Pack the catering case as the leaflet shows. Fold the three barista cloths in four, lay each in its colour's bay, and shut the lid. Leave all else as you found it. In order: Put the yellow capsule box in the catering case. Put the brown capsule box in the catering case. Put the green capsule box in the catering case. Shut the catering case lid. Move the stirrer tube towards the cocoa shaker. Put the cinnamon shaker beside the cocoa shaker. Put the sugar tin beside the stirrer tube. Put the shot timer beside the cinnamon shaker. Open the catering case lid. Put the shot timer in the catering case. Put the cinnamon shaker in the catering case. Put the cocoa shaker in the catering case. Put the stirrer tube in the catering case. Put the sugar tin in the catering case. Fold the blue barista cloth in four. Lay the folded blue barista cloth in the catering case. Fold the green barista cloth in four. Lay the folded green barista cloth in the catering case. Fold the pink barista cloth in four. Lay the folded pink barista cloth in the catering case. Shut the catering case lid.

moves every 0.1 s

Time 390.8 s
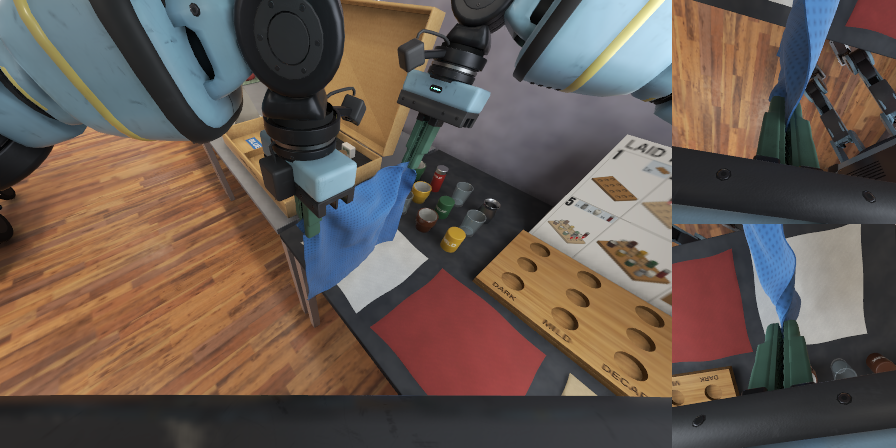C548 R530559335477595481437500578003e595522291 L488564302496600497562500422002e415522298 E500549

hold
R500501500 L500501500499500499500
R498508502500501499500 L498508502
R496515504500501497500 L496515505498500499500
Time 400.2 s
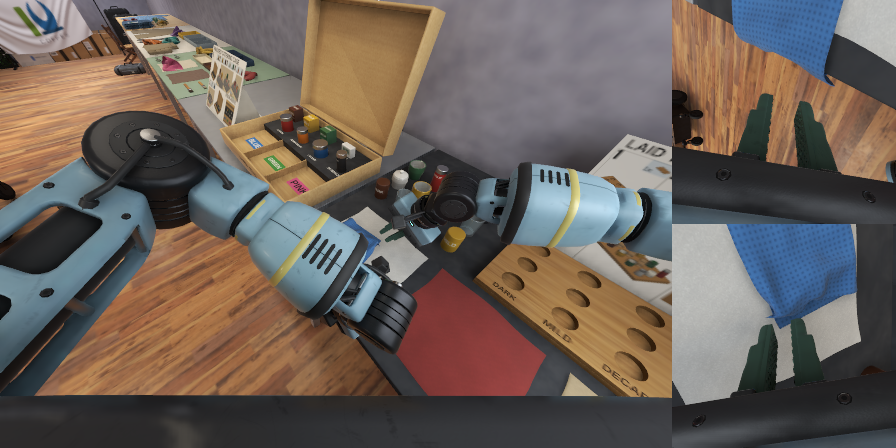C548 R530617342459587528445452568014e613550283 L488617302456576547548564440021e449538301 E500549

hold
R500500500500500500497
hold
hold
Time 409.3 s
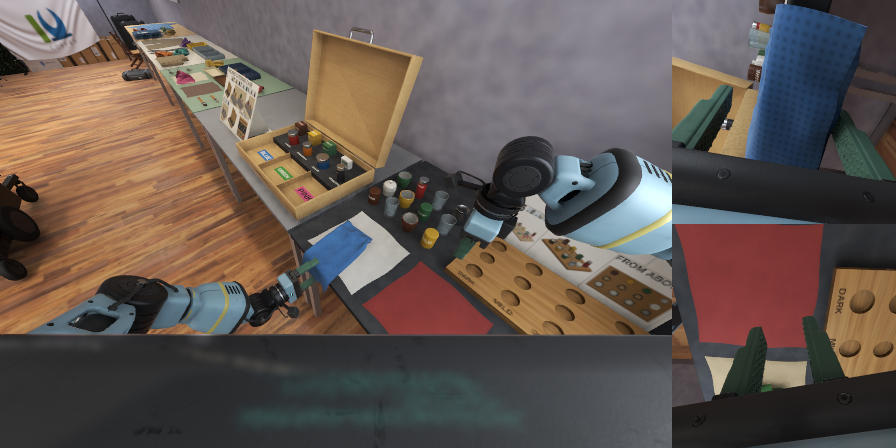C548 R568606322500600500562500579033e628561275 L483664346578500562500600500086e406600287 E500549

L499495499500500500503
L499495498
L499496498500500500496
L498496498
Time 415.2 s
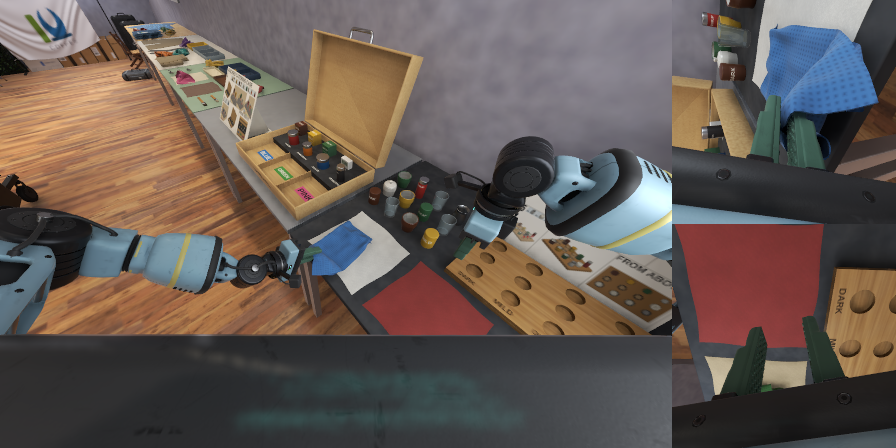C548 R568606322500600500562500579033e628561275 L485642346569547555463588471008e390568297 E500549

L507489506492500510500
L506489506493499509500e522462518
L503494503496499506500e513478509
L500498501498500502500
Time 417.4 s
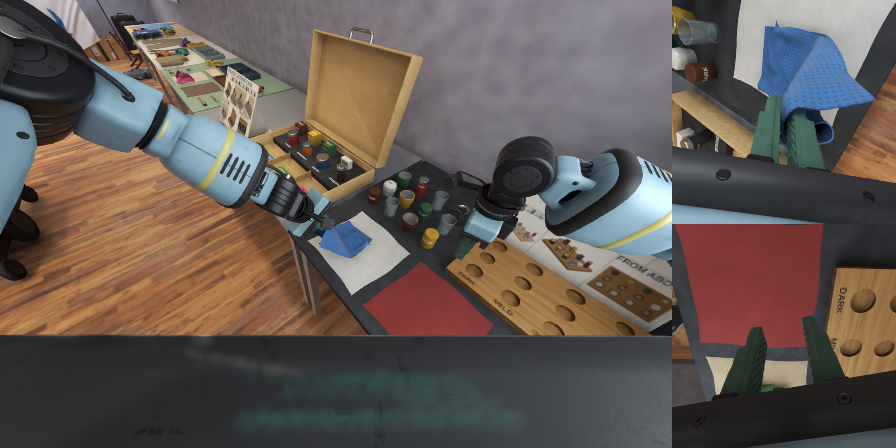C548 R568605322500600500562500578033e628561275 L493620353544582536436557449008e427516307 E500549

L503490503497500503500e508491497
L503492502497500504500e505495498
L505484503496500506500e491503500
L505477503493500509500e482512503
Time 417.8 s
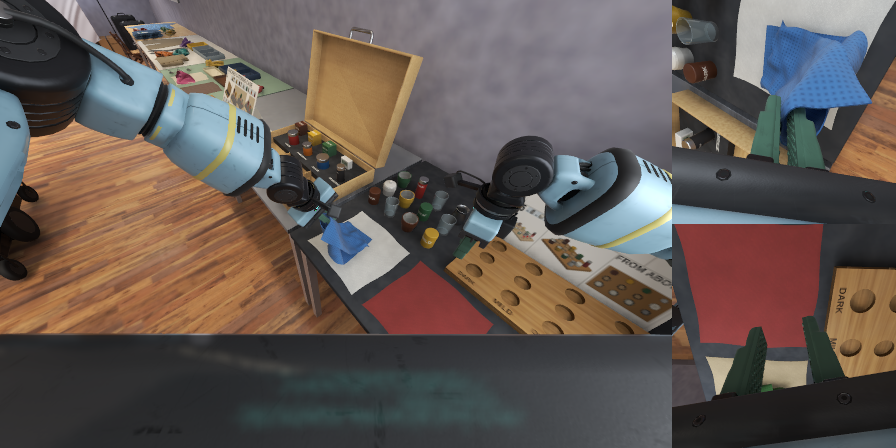C548 R568605323500600500562500578033e628561275 L495614355538587532432549446008e427514306 E500549

L502477501491500510500e485514505
L500476502492502510500e494509503
L499476500493505510500
L496475497495507509500
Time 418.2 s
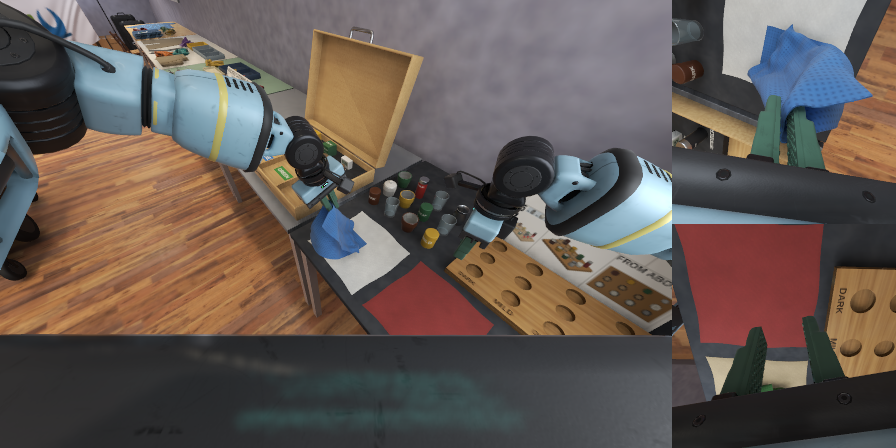C548 R568605322500600500562500578033e628561275 L496605355526594521425533443008e424517307 E500549

L493478494495509508500
L490478495495509508500
L489478495495509509500
L489479495495509509500
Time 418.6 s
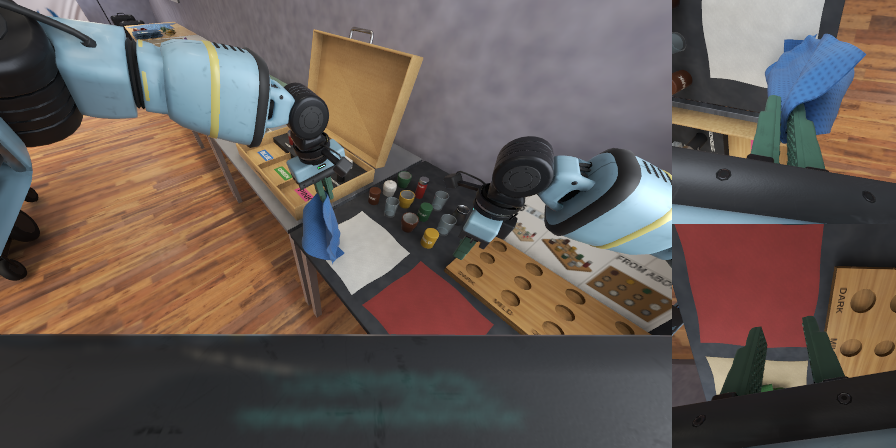C548 R568606322500600500562500578033e628561275 L492593353514599509413517453008e424515306 E500549

L489480494495509509500e506490497
L487481493495509509500e505489496
L484483492496510507500e497491495
L481484491498511505500e489491494
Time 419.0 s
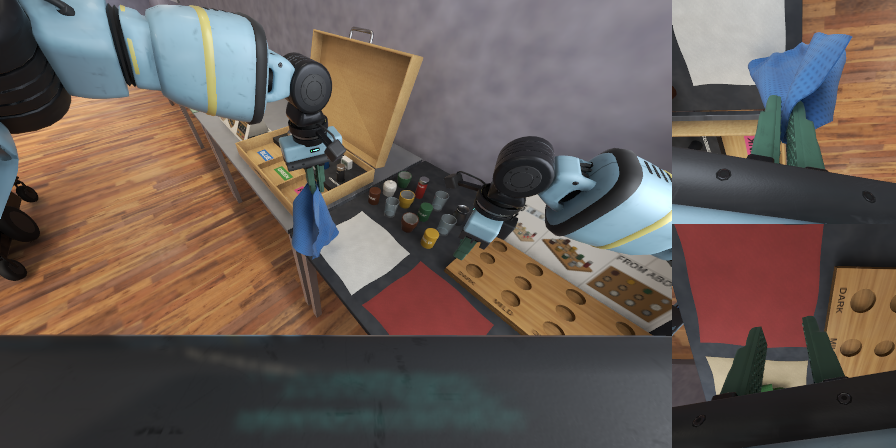C548 R568605322500600500562500578033e628561275 L486585350502600501406503466008e424511304 E500549

L477487489499511502500e480491492
L474489488499512501500
L472489488500513500500
L472492487500513500500
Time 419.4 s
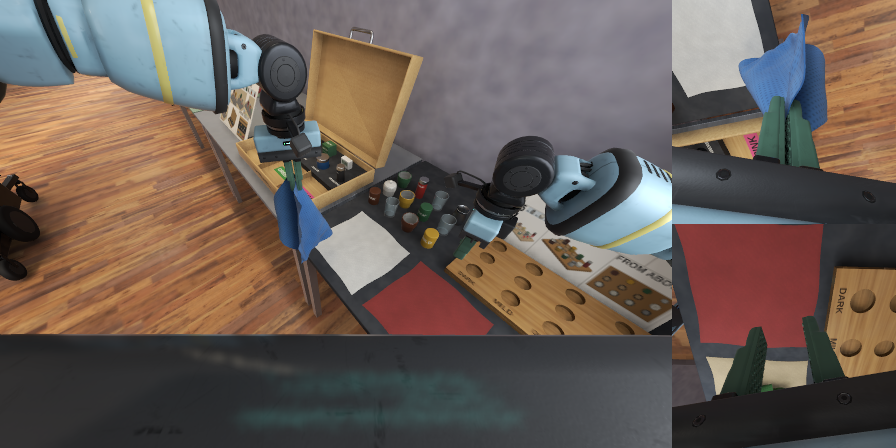C548 R568605322500600500562500578033e628561275 L476580345500600500402500481002e414508300 E500549

L472492487500513500500e471495487
L472491487500512500500e473495486
L473492487499512500500e473498486
L474492488499512500500e475499487
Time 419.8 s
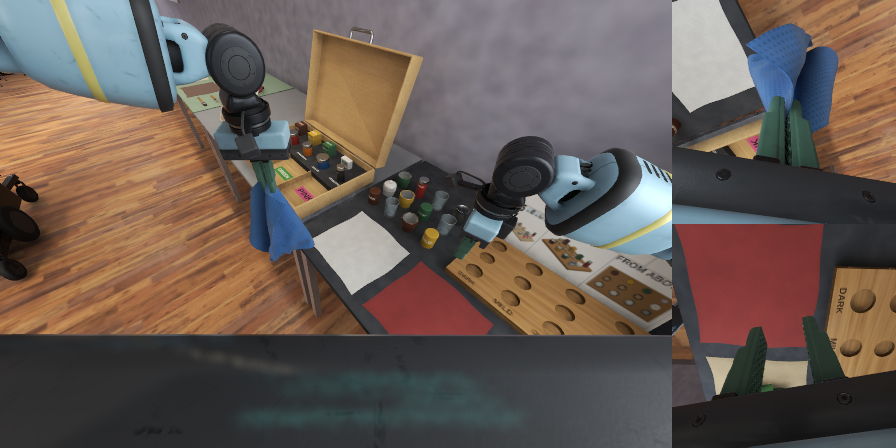C548 R568605322500600500562500578033e628561275 L462576339501600500400501503002e401506294 E500549

L483495493500508500500e484500491
L494498497
hold
L500503500499500501500
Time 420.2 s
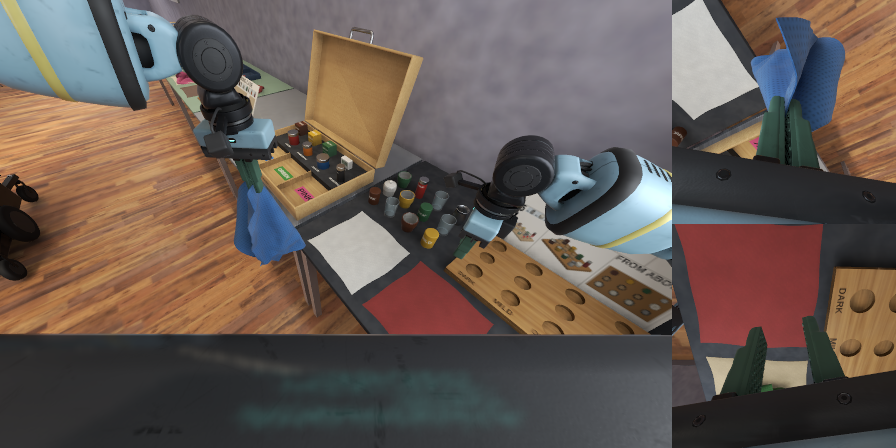C548 R568606322500600500562500578033e628561275 L458574337501600501400501510002e396506292 E500549

hold
hold
L500499500
hold
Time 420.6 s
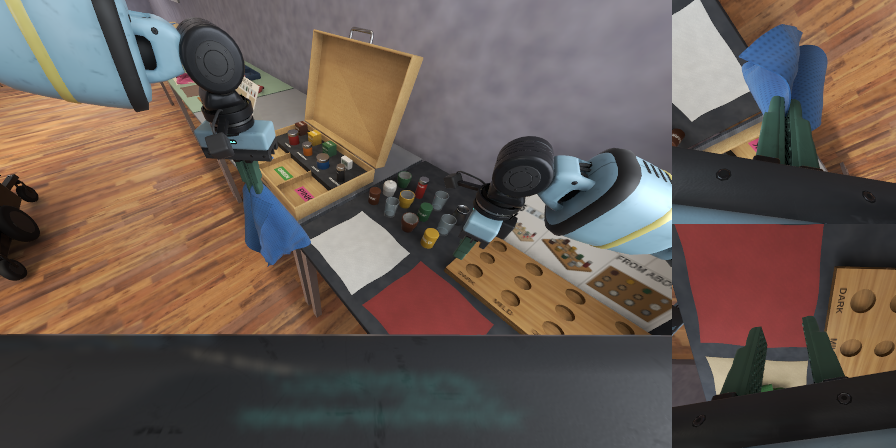C548 R568606322500600500562500578033e628561275 L458575337500600500400500510002e397506292 E500549

hold
hold
hold
hold
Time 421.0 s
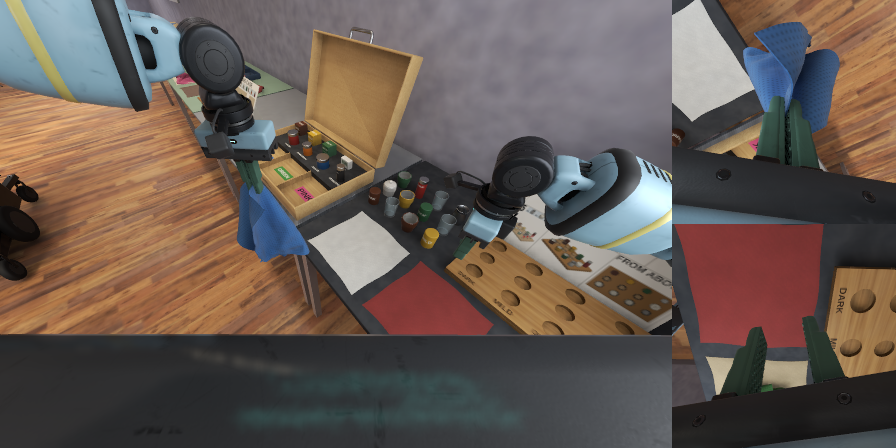C548 R568606322500600500562500578033e628561275 L458575337500600500400500510002e397506292 E500549

hold
hold
hold
hold
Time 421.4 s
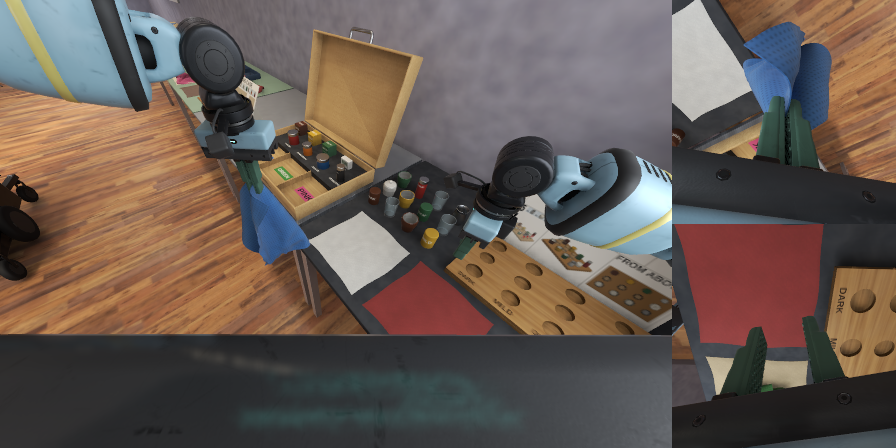C548 R568606322500600500562500578033e628561275 L458575337500600500400500510002e397506292 E500549

hold
hold
hold
hold
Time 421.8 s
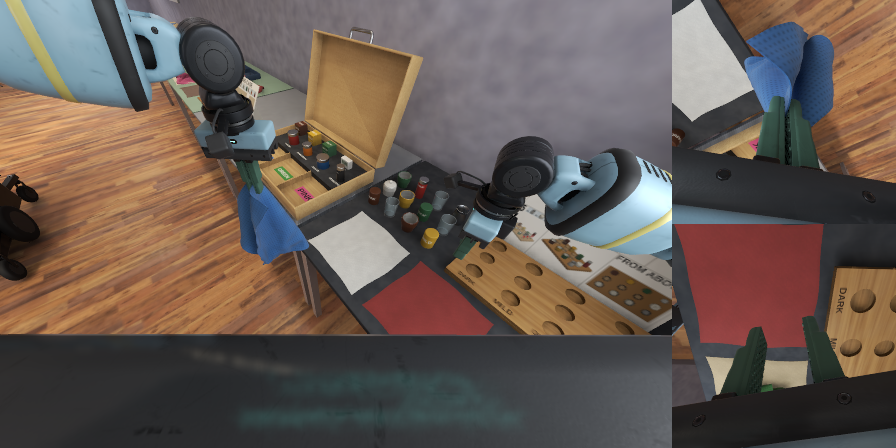C548 R568606322500600500562500578033e628561275 L458575337500600500400500510002e397506292 E500549

hold
hold
hold
hold
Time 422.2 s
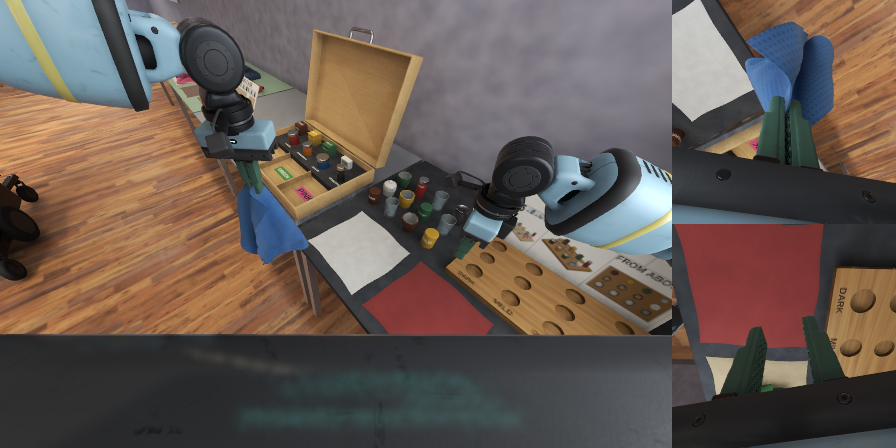C548 R568606322500600500562500578033e628561275 L458575337500600500400500510002e397506292 E500549

hold
hold
hold
hold
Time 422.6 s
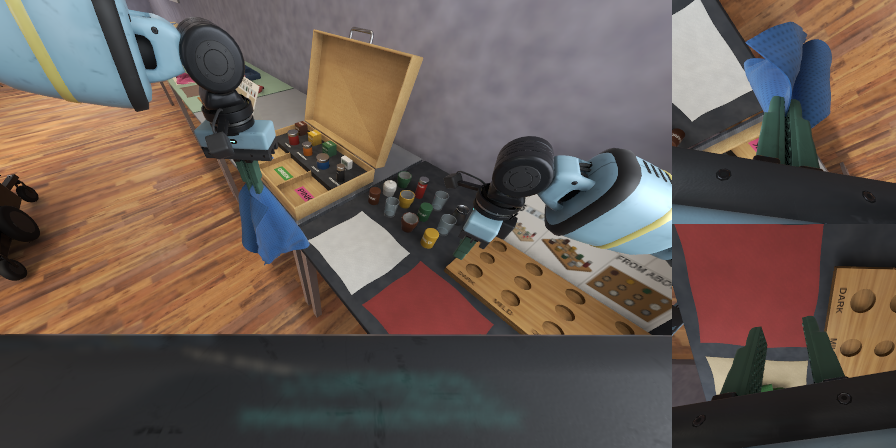C548 R568606322500600500562500578033e628561275 L458575337500600500400500510002e397506292 E500549

hold
hold
hold
hold
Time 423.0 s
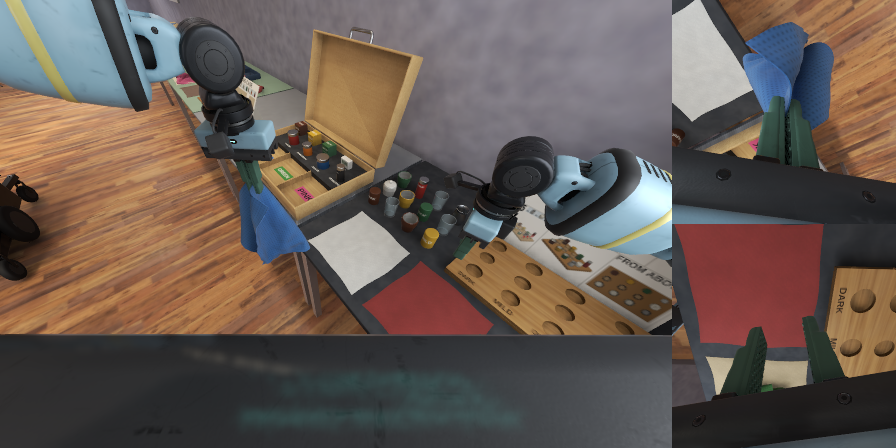C548 R568606322500600500562500578033e628561275 L458575337500600500400500510002e397506292 E500549

hold
hold
hold
hold
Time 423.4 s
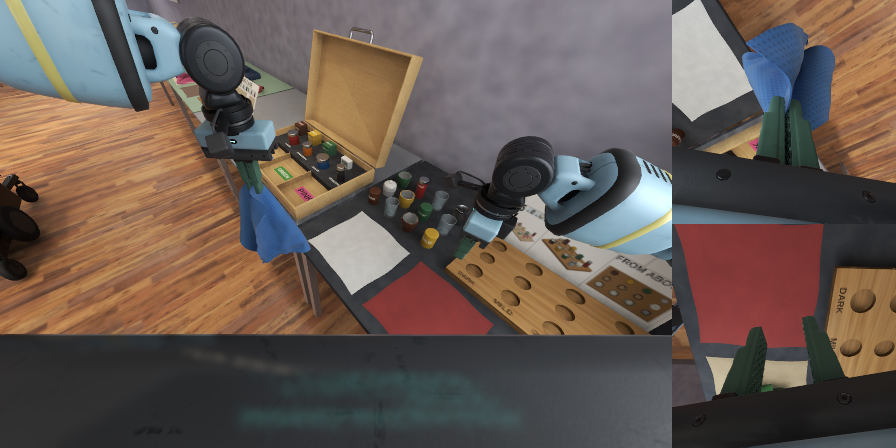C548 R568606322500600500562500578033e628561275 L458575337500600500400500510002e397506292 E500549

hold
hold
hold
hold
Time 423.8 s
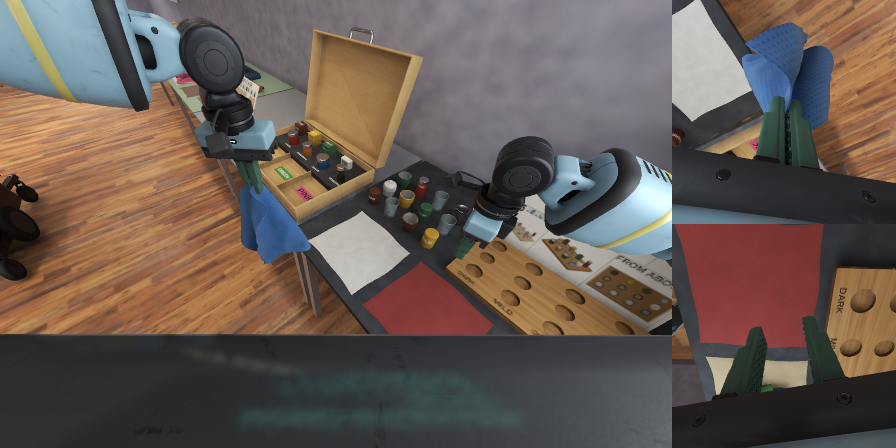C548 R568606322500600500562500578033e628561275 L458575337500600500400500510002e397506292 E500549

hold
hold
hold
hold
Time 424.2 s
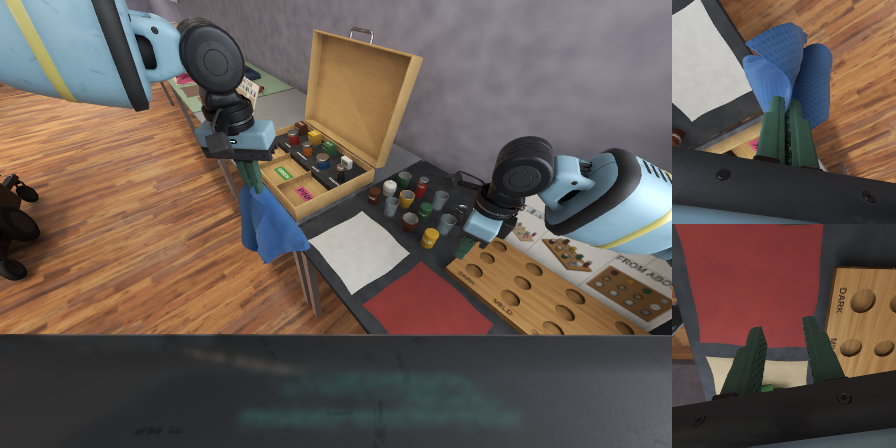C548 R568606322500600500562500578033e628561275 L458575337500600500400500510002e397506292 E500549

hold
hold
hold
hold
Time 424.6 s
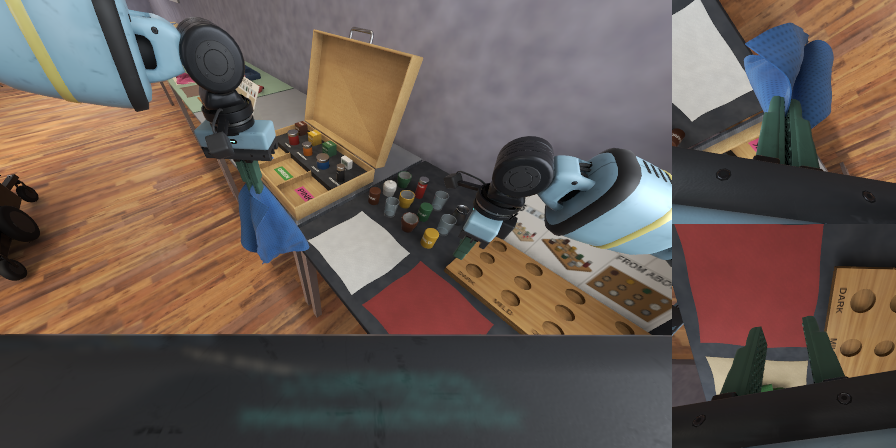C548 R568606322500600500562500578033e628561275 L458575337500600500400500510002e397506292 E500549

hold
hold
hold
hold
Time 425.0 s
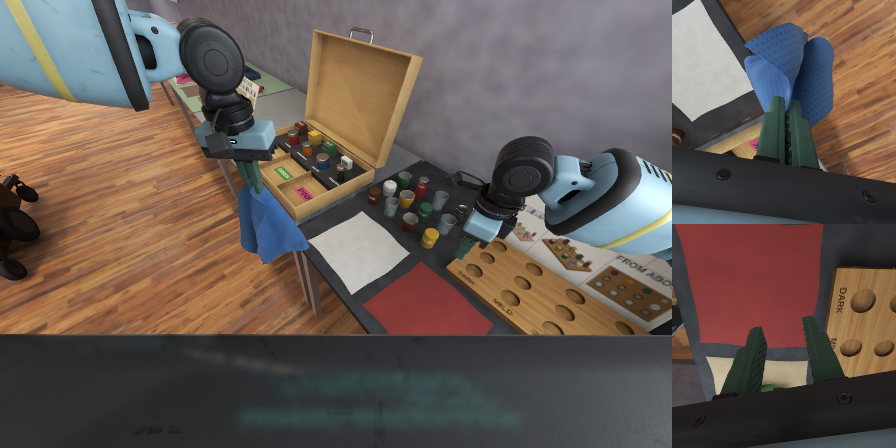C548 R568606322500600500562500578033e628561275 L458575337500600500400500510002e397506292 E500549

hold
hold
hold
hold
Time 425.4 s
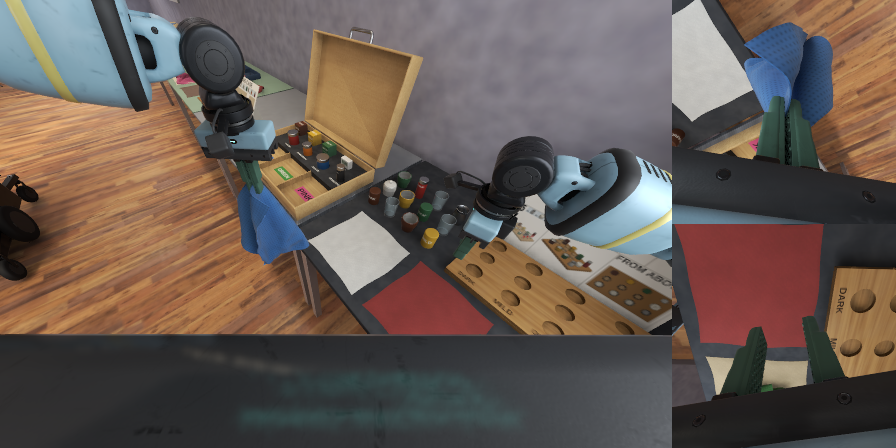C548 R568606322500600500562500578033e628561275 L458575337500600500400500510002e397506292 E500549

hold
hold
R496500504503497505500 L504498498500504500500
R492501509506494511505 L508497497500508500500
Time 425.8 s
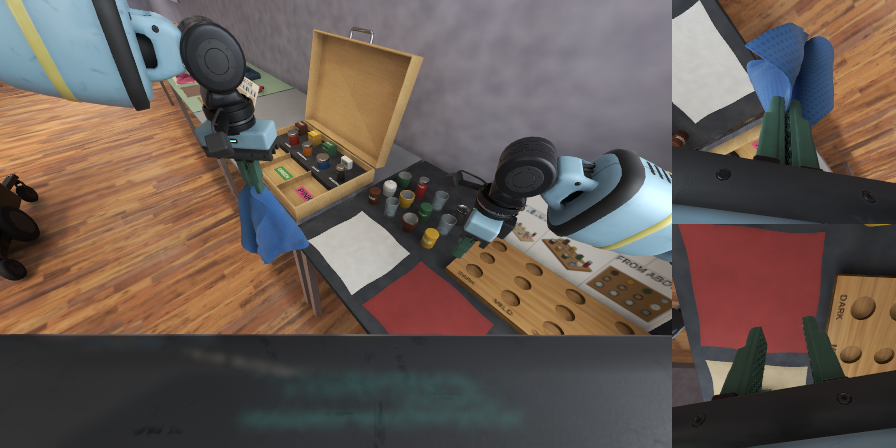C548 R567606324495600503560501580033e629561274 L459574337500600500401500514002e397506292 E500549

R491501510507493513500 L511496496500509500500
R491501510507493514500 L512495496500509500500
R490500510507493514497 L511495495500509500500
R490500509507493513500 L511496495500509500500
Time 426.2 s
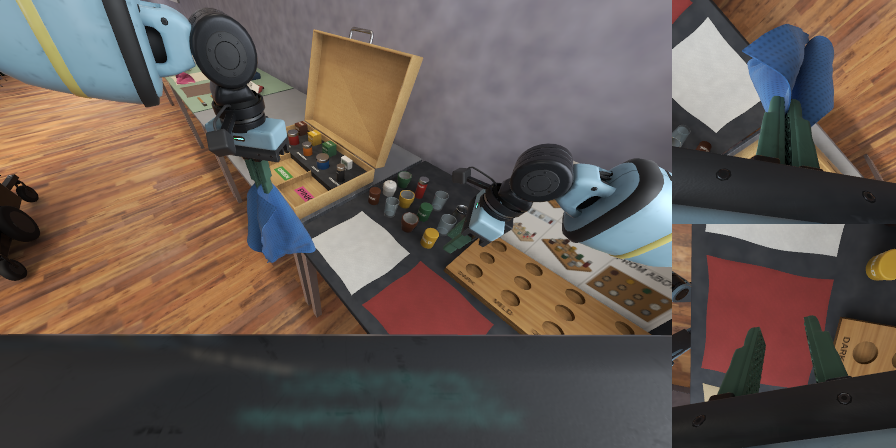C548 R562606328474596512550503586035e632562269 L464572335500600500404500528002e399506293 E500549

R490500508507493513500 L511496495500509500500
R491500509506493514500 L511496496500509500500
R491499509506493514500 L511495496500509500500e507496501
R491499508507493513503 L510495496500509500500e507495501
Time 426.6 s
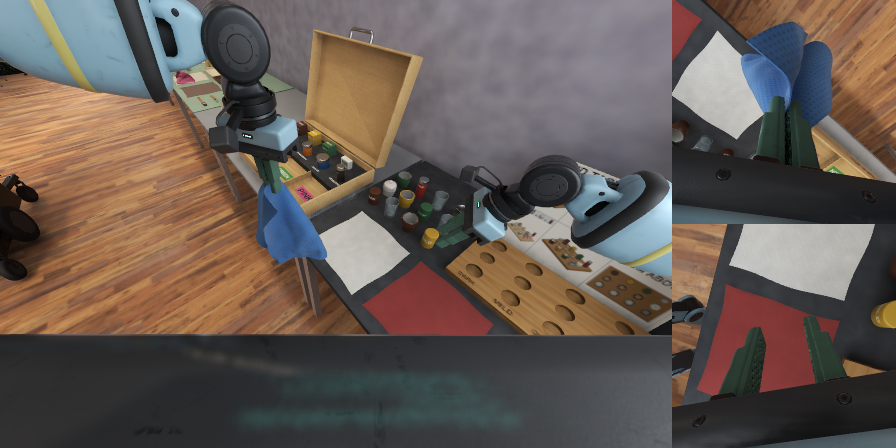C548 R558606332453587517540504592035e634564265 L469570333500600500409500541002e402505294 E500549

R491499508507493513500 L510495495500509500500e506497501
R491499508507493514500 L510496495500510500500e506499502
R490496508508493514500 L510494496500510500500
R490500506506493513500 L510497496500509500500
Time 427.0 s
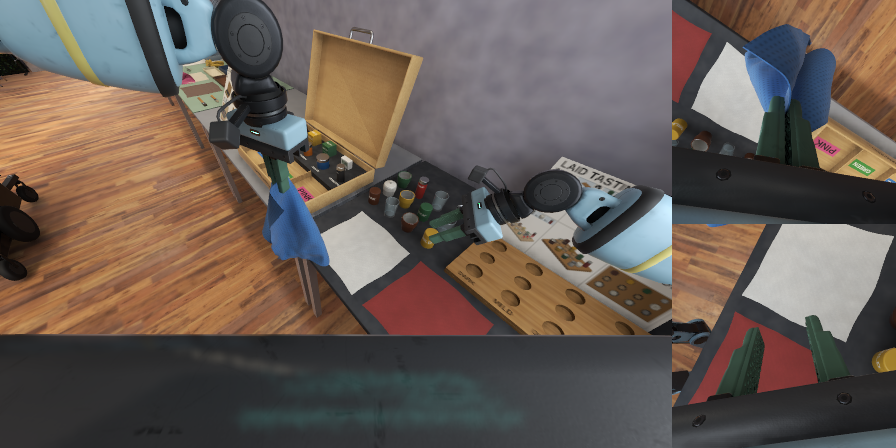C548 R554605335435573519529501596038e634566262 L473568331500600500416500554002e405504295 E500549

R489499507505494514500 L510496496500509500500
R487498506503494515505 L510495495500509500500
R486499504502495516500e495511502 L510495495500509500500
R486498503502495516500 L510495495500509500500
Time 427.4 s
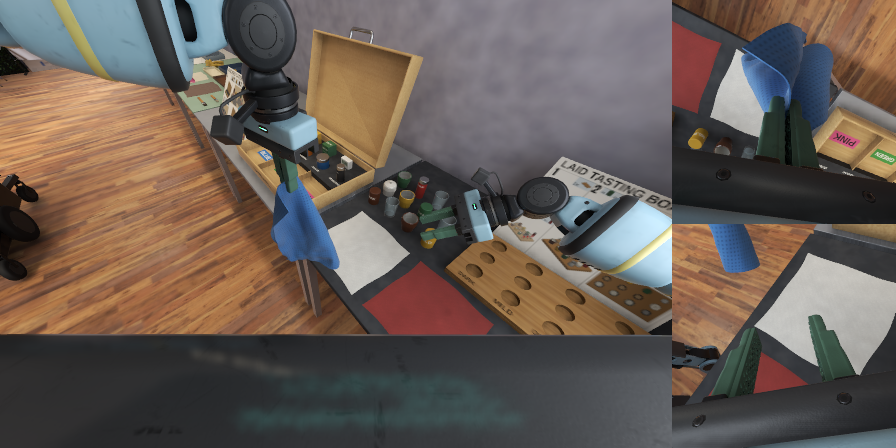C548 R548604337418556516520502598043e633572262 L478566329500600500424500565002e408504296 E500549

R486498502502495515500 L511496495500509500500
R486498502501494515500 L511496495500509500500
R486498502502494515500 L510495496500509500500
R486498502502495516500 L510495496500509500500
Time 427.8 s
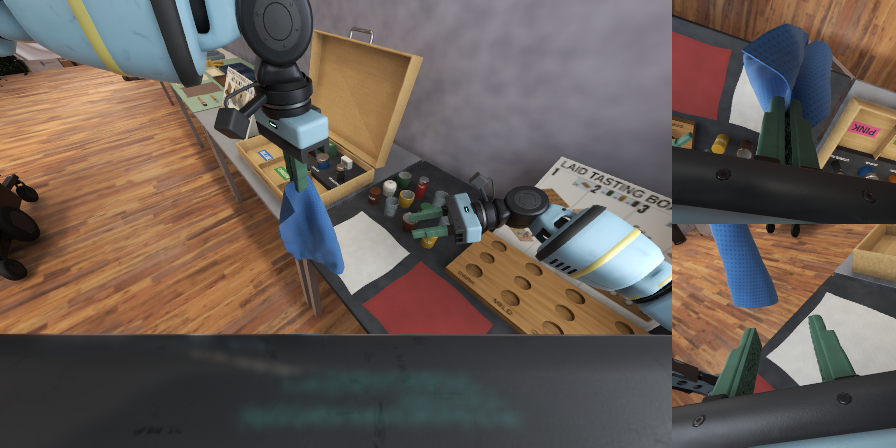C548 R542604338407535509511502599043e628580264 L482564327500600500434500575002e411503297 E500549

R486498502501495516500 L510496495500509500500e509497501
R487498502502494515500 L510496495500509500500e508496500
R487498502502494515500 L510495496500509500500
R487499501501494516504 L511495496500509500500
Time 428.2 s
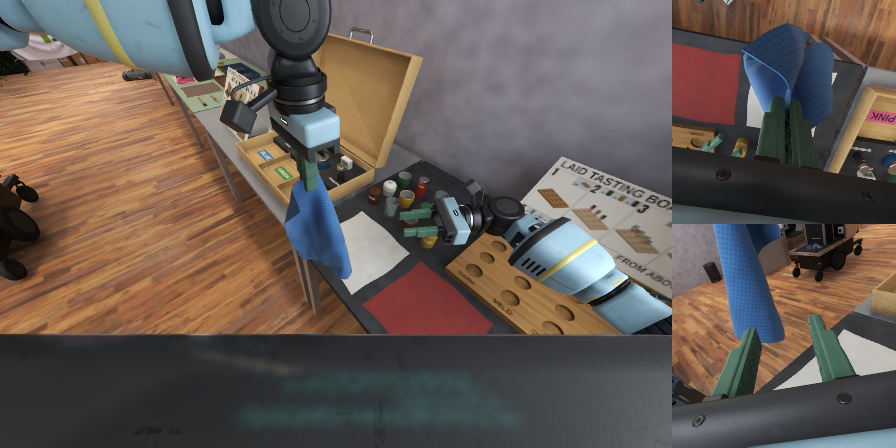C548 R536603339401512501502502600043e621590267 L487562325500600500445500583002e414502297 E500549

R487498502502494516500 L511494495500509500500
R488498502502495514497 L509495495500508500500
R493499500501497508500 L506498497500505500500
R498500500 L502500500500502500500
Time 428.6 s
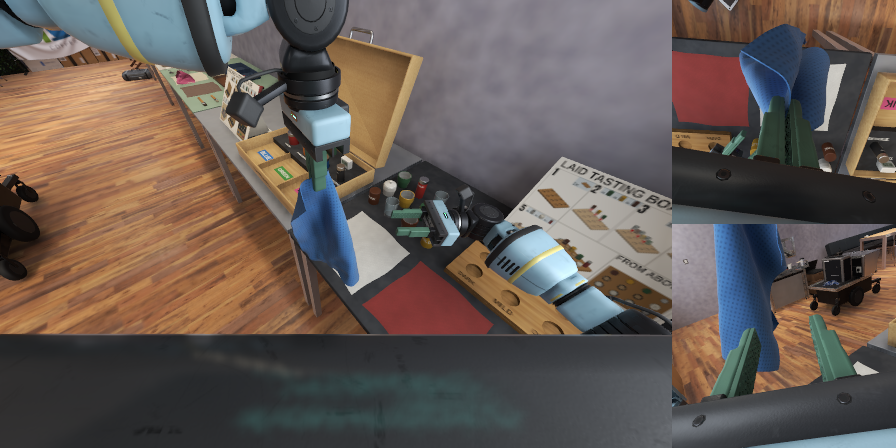C548 R532602340400495495495499600044e613597270 L490561323500600500453499588002e417502298 E500549

R500500500
hold
hold
hold
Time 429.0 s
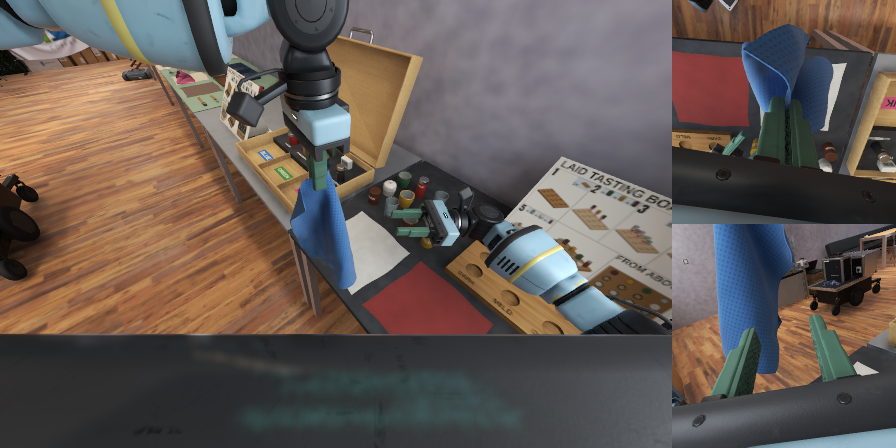C548 R532602340400495495495499600044e612597270 L490561323500600500453500588002e417502298 E500549

hold
hold
hold
hold
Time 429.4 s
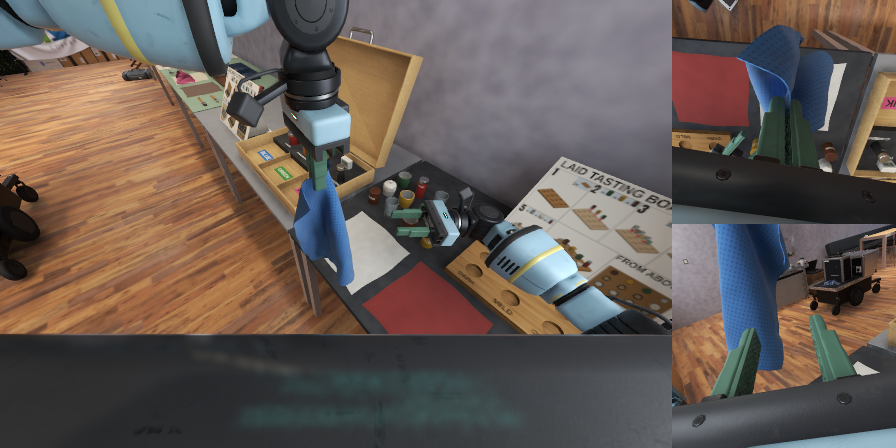C548 R532602340400495495495499600044e612597270 L490561323500600500453500588002e417502298 E500549

hold
hold
hold
hold
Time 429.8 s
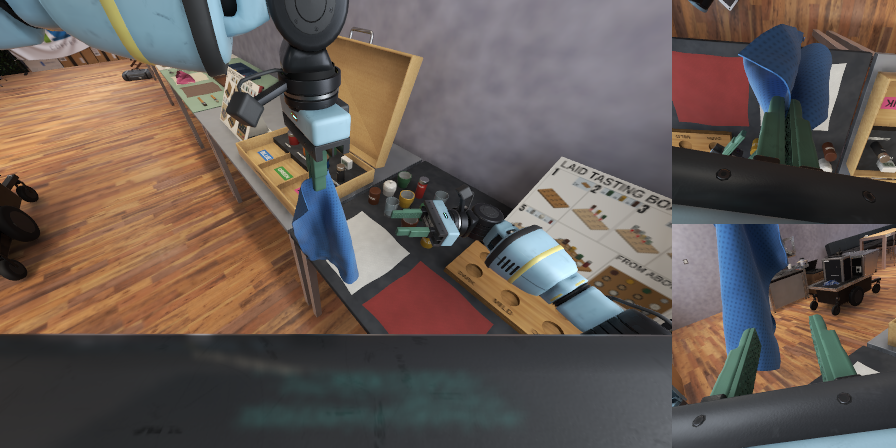C548 R532602340400495495495499600044e612597270 L490561323500600500453500588002e417502298 E500549

hold
hold
hold
hold
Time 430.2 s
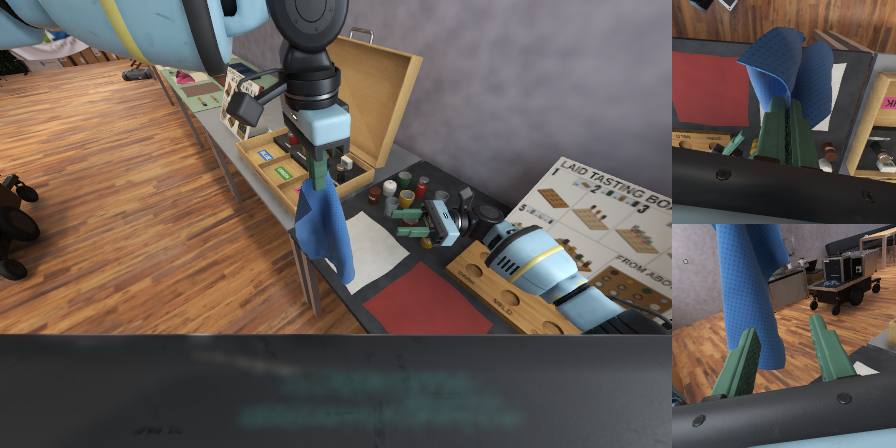C548 R532602340400496495495499600044e613597270 L490561323500600500453500588002e417502298 E500549

hold
hold
hold
hold
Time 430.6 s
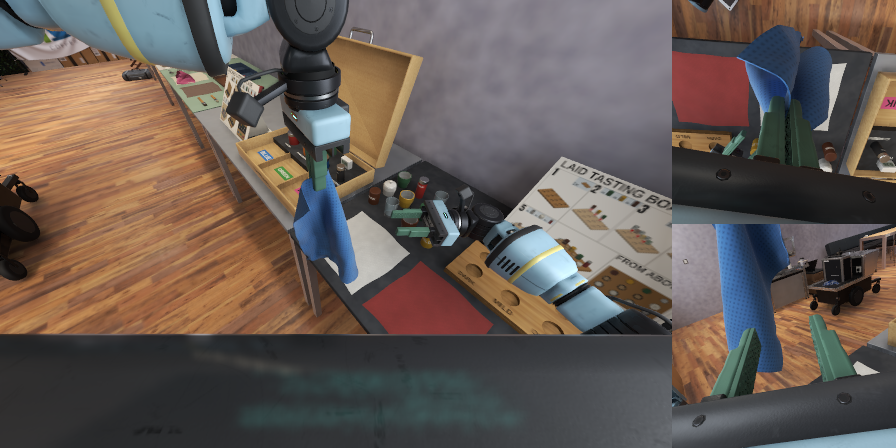C548 R532602340400496495495499600044e613597270 L490561323500600500453500588002e417502298 E500549

hold
hold
hold
hold
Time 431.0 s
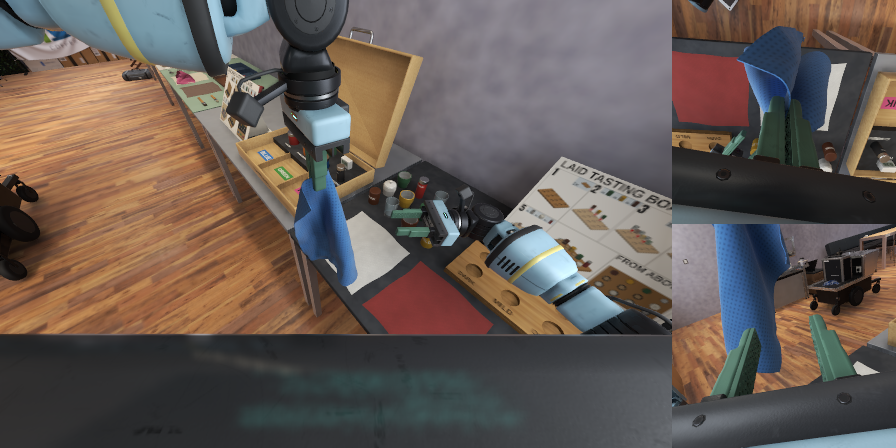C548 R532602340400496495495499600044e613597270 L490561323500600500453500588002e417502298 E500549

hold
hold
hold
hold
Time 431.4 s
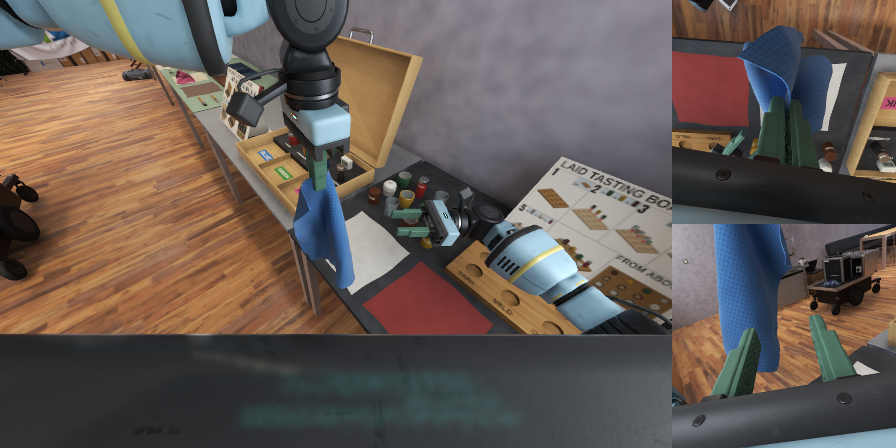C548 R532602340400495495495499600044e612597270 L490561323500600500453500588002e417502298 E500549

hold
hold
hold
R490495500500501500500
R480490501500501499503
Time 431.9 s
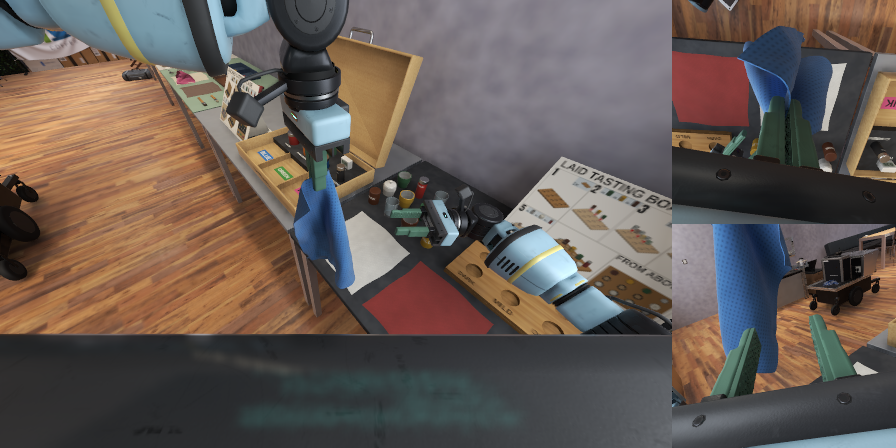C548 R531601340400495496496499600044e612597270 L490561323500600500453500588002e417502298 E500549

R476489501500501499500
R476489501500501499494
R477490501500502499500
R477490501500502499500
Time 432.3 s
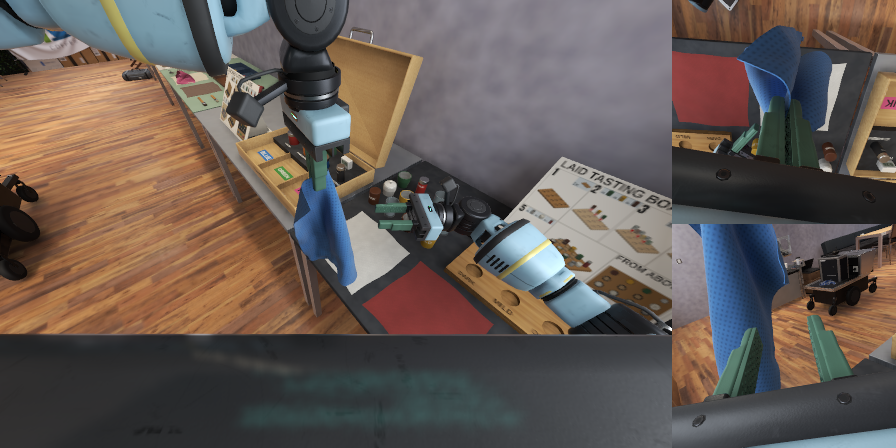C548 R522597340400497497497499600041e610598272 L490561323500600500453500588002e417502298 E500549

R476490501499501499500
R476489501499501499500e495496510
R477489502500501498500
R479490502500501499503
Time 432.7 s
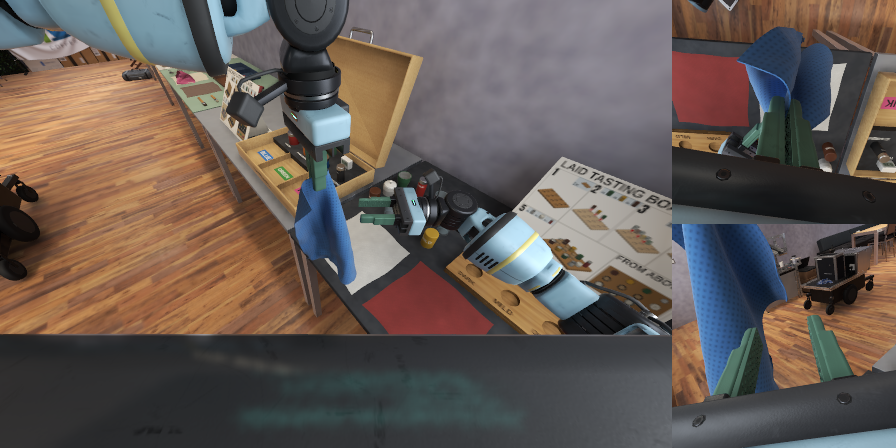C548 R510592341400499500500500600041e607597277 L490561323500600500453500588002e417502298 E500549

R487494501
R496499501500501500496
hold
hold
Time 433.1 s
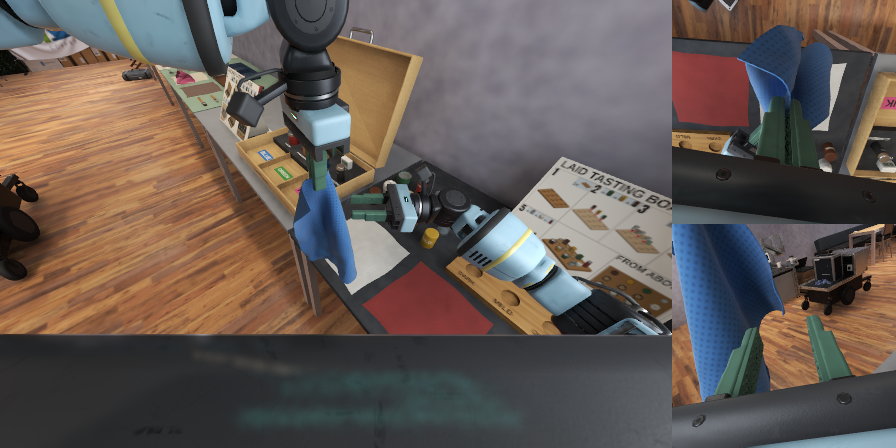C548 R506590341400499501501500600040e605597278 L490561323500600500453500588002e417502298 E500549

hold
hold
hold
hold
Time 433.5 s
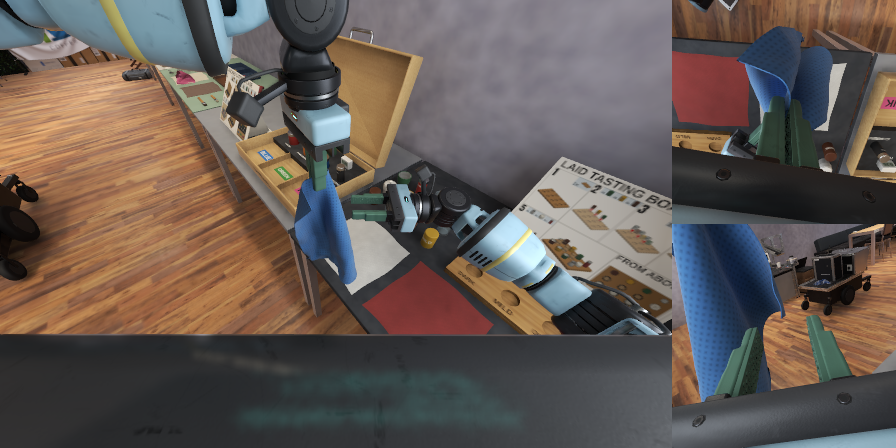C548 R506590341400499501501500600040e605597278 L490561323500600500453500588002e417502298 E500549

hold
hold
hold
hold
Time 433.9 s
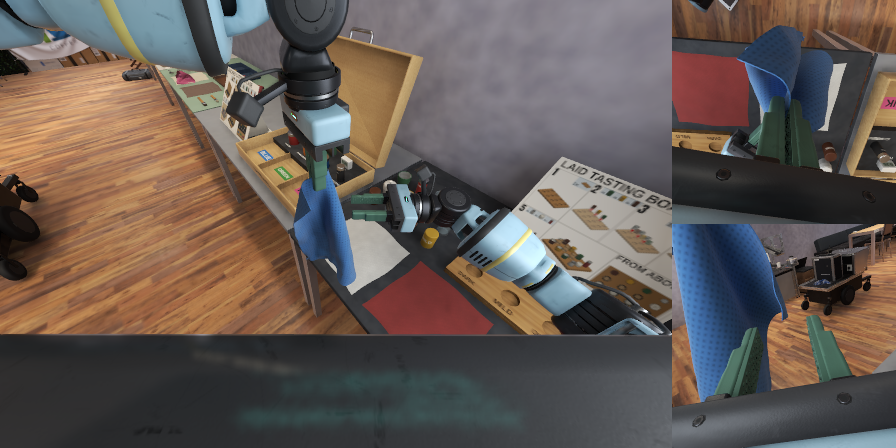C548 R506590341400499501501500600040e605597278 L490561323500600500453500588002e417502298 E500549

hold
hold
hold
hold
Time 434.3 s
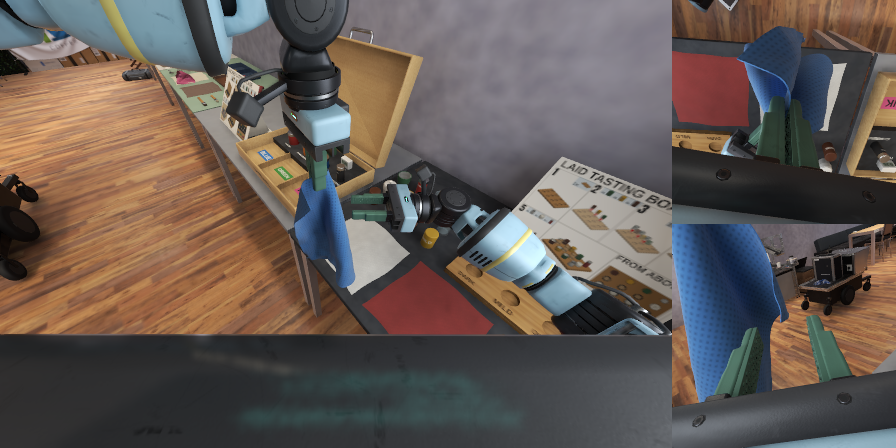C548 R506590341400499501501500600040e605597278 L490561323500600500453500588002e417502298 E500549

hold
hold
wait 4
R492499500500500499503
R485499500500500499496
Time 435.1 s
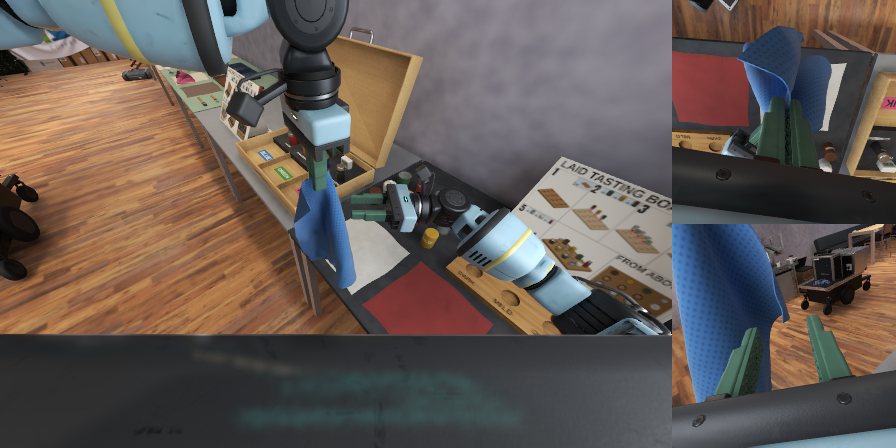C548 R505590342400500501501500600040e605597279 L490561323500600500453500588002e417502298 E500549

R482499499
R482500500500500500497
R482499501
R483499501
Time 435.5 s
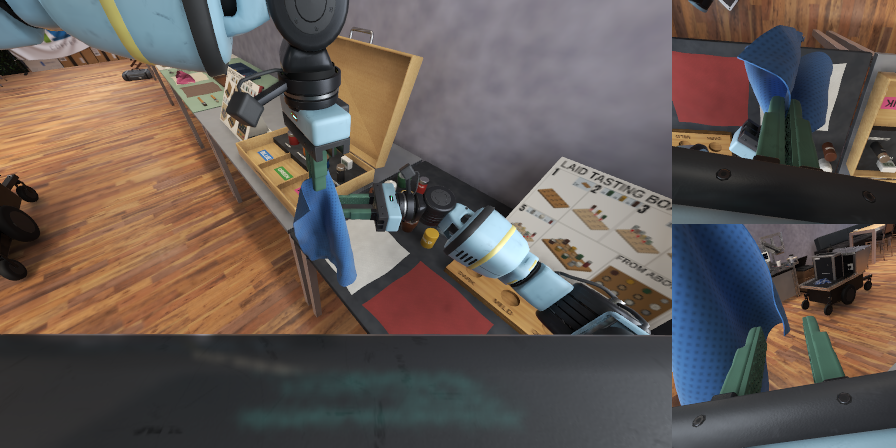C548 R497590342400500501501500600033e600598281 L490561323500600500453500588002e417502298 E500549

R483500501e492498509
R482500501500500499496e492497509
R482499501e490499508
R484498500
